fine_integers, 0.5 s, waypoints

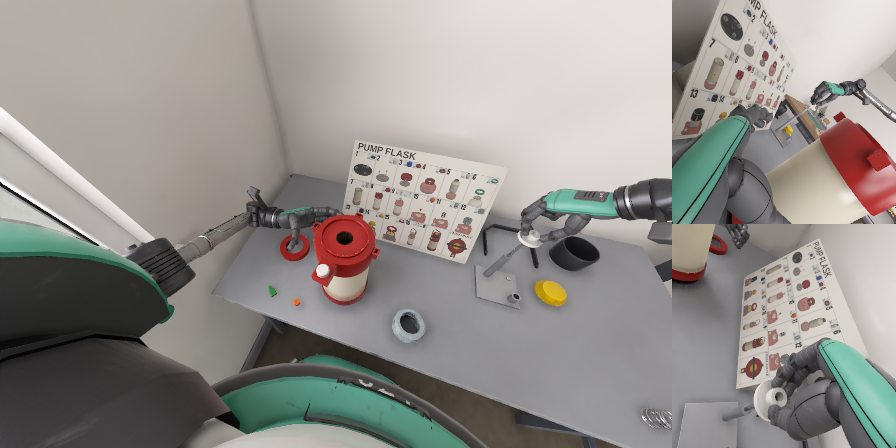R 527 -295 925, 0 1 -100, 48 88 1, 15, tips 15 30 124, 24 61 126, 6 59 125, -10 41 62, -22 39 56. L 419 191 855, -56 -83 1, -83 56 -1, 96, tips 15 36 106, 21 -130 107, 4 -130 108, -13 -130 105, -30 -123 85. Base. Head 19 48. Camera 105 26 1346, 58 22 -79, 32 -95 -2
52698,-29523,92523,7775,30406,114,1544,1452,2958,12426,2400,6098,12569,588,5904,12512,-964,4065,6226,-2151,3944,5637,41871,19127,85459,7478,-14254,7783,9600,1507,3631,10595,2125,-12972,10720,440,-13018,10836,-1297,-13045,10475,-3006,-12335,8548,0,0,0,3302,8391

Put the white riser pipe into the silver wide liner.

52638,-29531,99259,7783,30397,94,6,1657,4766,11882,2226,5017,12215,556,5017,12168,-962,4167,5891,-2119,4084,5269,41838,19098,85481,7474,-14268,7783,9600,1526,3639,10587,2120,-12987,10710,444,-13020,10830,-1290,-13020,10517,-3051,-12524,8294,25,-3,-3,3302,8388
